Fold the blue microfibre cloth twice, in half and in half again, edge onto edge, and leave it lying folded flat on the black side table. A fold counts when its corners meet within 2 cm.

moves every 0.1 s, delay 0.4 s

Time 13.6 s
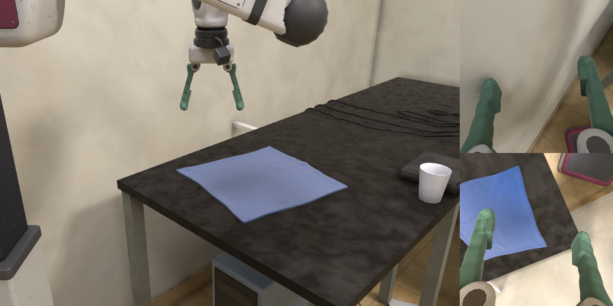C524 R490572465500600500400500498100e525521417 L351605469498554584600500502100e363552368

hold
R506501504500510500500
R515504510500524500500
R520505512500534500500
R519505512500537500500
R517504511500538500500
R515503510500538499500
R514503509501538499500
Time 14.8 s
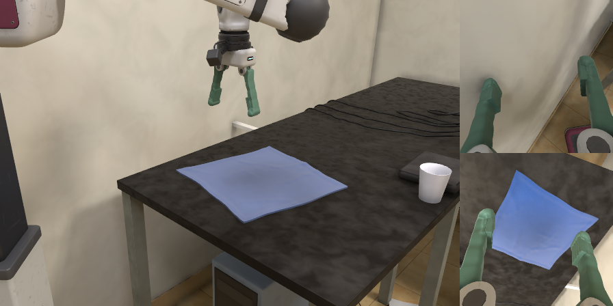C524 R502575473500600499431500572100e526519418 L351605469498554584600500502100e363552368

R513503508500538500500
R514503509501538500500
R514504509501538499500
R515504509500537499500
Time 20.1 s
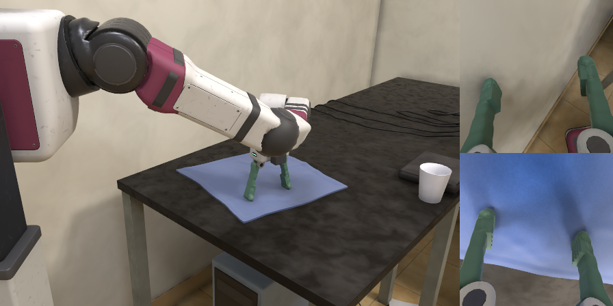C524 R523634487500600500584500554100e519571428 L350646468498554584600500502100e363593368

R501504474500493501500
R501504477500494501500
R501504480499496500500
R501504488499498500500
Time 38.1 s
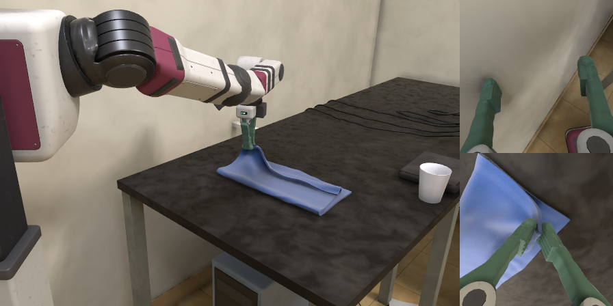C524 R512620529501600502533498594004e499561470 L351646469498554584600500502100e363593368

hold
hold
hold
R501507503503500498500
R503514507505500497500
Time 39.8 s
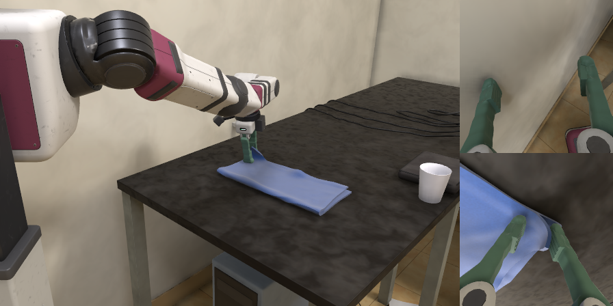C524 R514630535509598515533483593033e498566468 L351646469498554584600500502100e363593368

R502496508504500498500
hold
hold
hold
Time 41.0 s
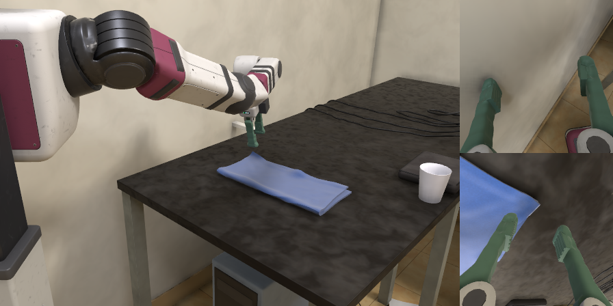C524 R519615538515596524537472589049e503564465 L351646469498554584600500502100e363593368

R529501466502538509500
R528504467502538508500
R528506467502538507500
R528507467502538507500
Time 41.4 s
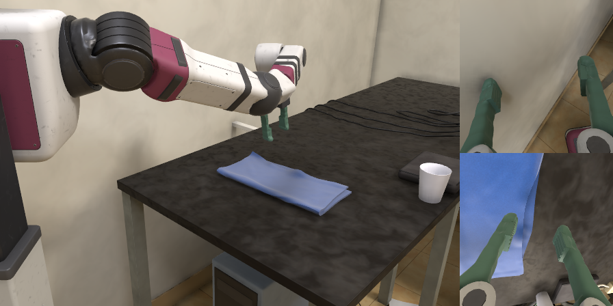C524 R532608523514597521576476561049e514561453 L351646469498554584600500502100e363593368

R528510466502538507500
R528512466502538507500
R529515466502535505500
R527517468501530504500
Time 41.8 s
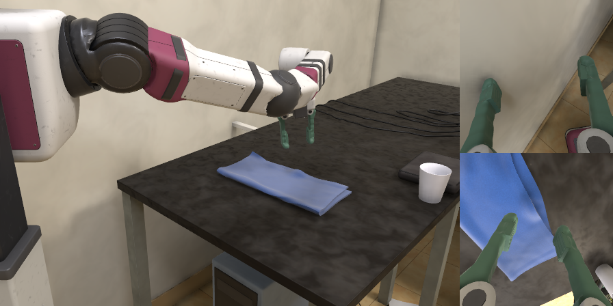C524 R545609508512598517599486507049e521557442 L351646469498554584600500502100e363593368

R522518474501522503500
R516517481501515502500
R508510490500508501500
hold
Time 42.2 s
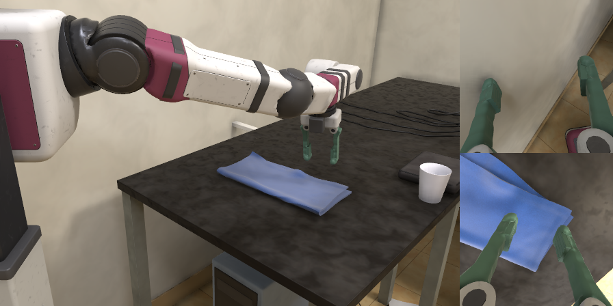C524 R557615493511599513588497452049e525555433 L351646469498554584600500502100e363593368

hold
hold
R500500500
hold
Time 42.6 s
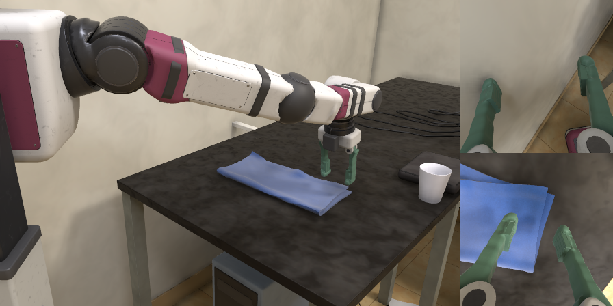C524 R565621485510599512573501432049e525557431 L351646469498554584600500502100e363593368

R498506498500500501500
R495515495500500502500
R493520493501500503500
R494520493501500504500
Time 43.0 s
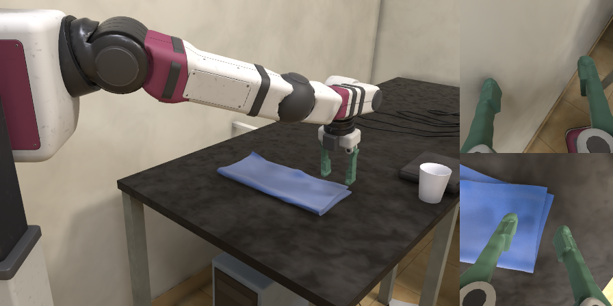C524 R565621485510599511573500432049e525557431 L351646469498554584600500502100e363593368

R495517494500500504500
R497513498500500504500
R498509500501500503500
R499506500
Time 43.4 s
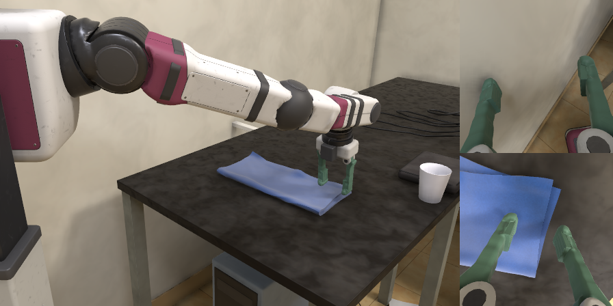C524 R562628482506599512573504432049e524559430 L351646469498554584600500502100e363593368

R499504500500500500489
R497504502
R495504504499501500478
R493504505
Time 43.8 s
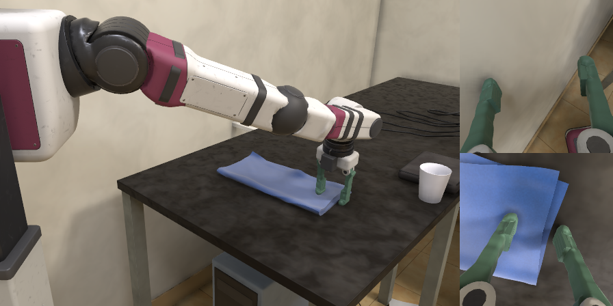C524 R561633482501599513573508432049e523562431 L351646469498554584600500502100e363593368

R494504505500500500471
R495504504
R495504504499500500490 L501500500
R496504504499500500490
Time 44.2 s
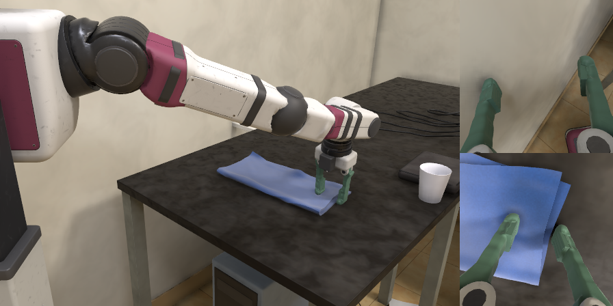C524 R560633482502599513572508431040e523563432 L351646468498554584600500502100e363593368

R496503503500500500492
R497503502500500500492
R499503501499500500491
R499503501499500500491
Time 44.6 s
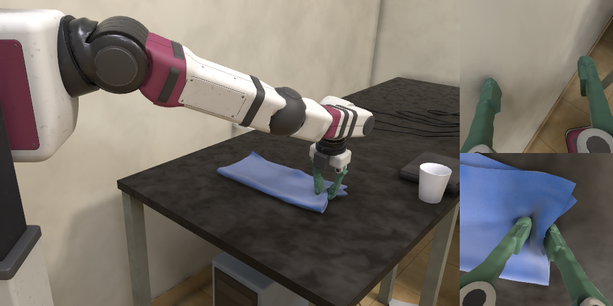C524 R558633485502599513572508431015e522563432 L350646468498554584600500502100e363593368

R500503500500500500493
R500503499500500500495
R500503499499500500495
hold
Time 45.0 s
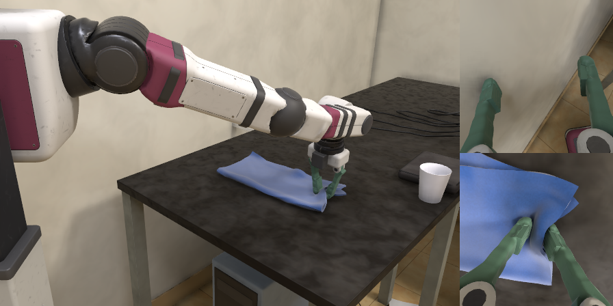C524 R557633486502599513572508431012e522564432 L351646468498554584600500502100e363593368

hold
R501503499
hold
hold
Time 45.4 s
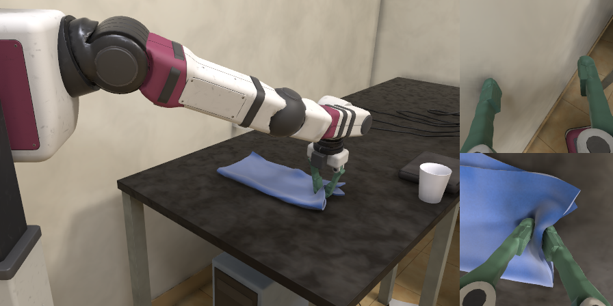C524 R557633486501599513572508431006e522564432 L351646468498554584600500502100e363593368

R496491503
R491479508499500500500
R486469513498500500500
R481465518497500500500
R477467521497500501500
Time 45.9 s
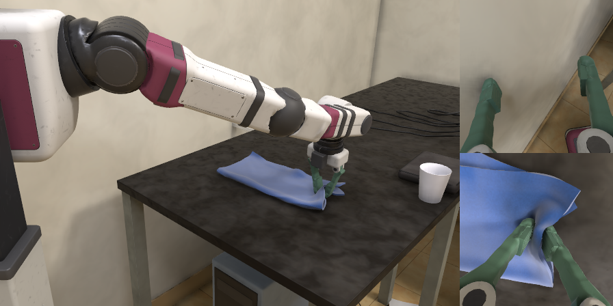C524 R557632486501599513572508431006e522564432 L351646468498554584600500502100e363593368

R474472524497500501500
R471478527496500501500
R468485529496500501500
R467494530497500501500
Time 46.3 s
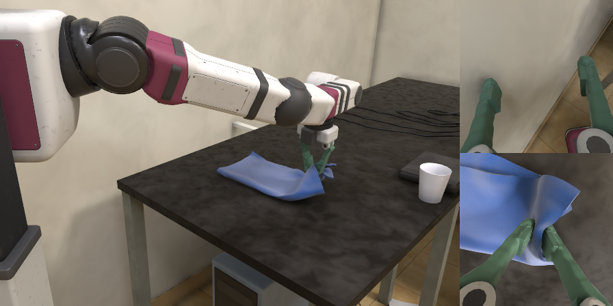C524 R550619492502600510572506431006e524559432 L351646468498554584600500502100e363593368

R467501530497500500500
R469508528497500500500
R471513526498500500500
R476515522499499500500
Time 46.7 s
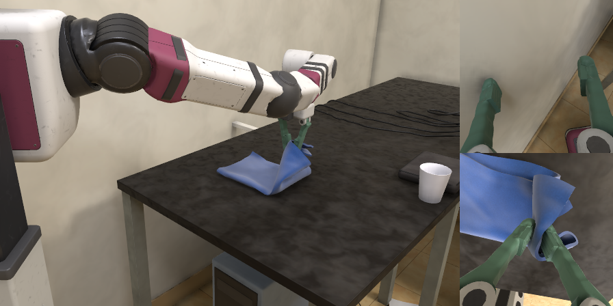C524 R536611504500600505572503431006e521558443 L351646468498554584600500502100e363593368

R483514516
R491509508500500500500
hold
hold
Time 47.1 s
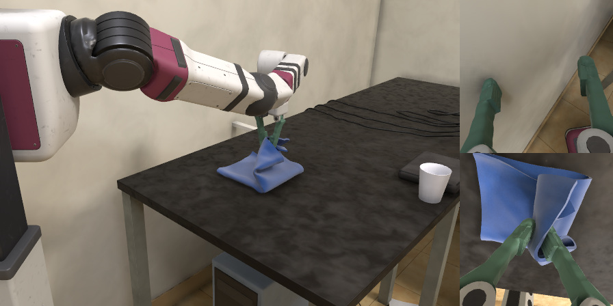C524 R523615516500600500572501431006e512562456 L351646468498554584600500502100e363593368

R500499500
hold
R499501501
R495507504
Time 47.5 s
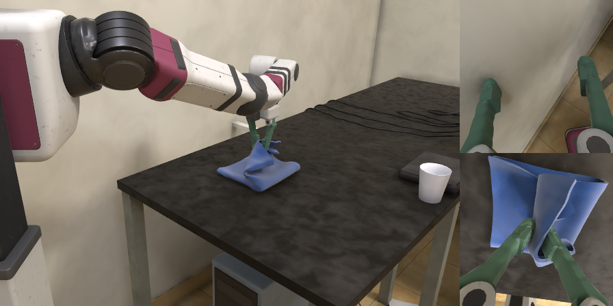C524 R520618519500600500572500431006e507563461 L351646469498554584600500502100e363593368

R490512509
R488516512
R488517511501500499540
R490514509501500499540
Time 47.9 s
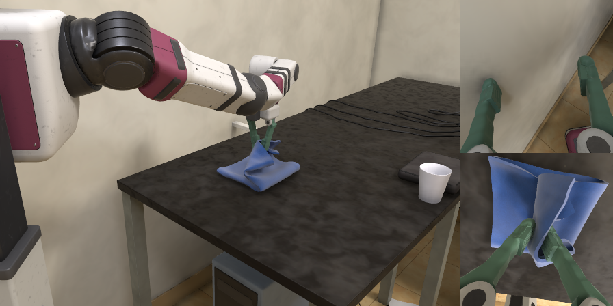C524 R519619520500600500572500431006e507563461 L351646469498554584600500502100e363593368

R493511507501500500540
R496505504500500500540
R497500502500500500540
R498499502500500499540
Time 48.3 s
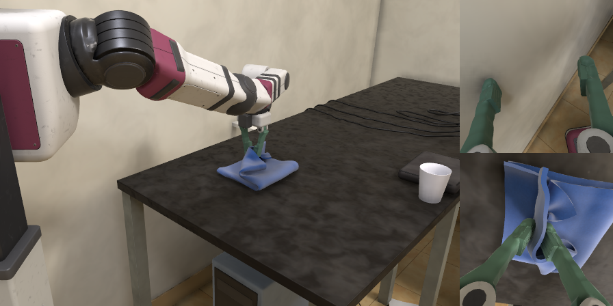C524 R514626524500600500573500431006e502565465 L351646469498554584600500502100e363593368

R497499503501500499540
R495499505501500500540
R492499507501500500536
R489499510502500499500
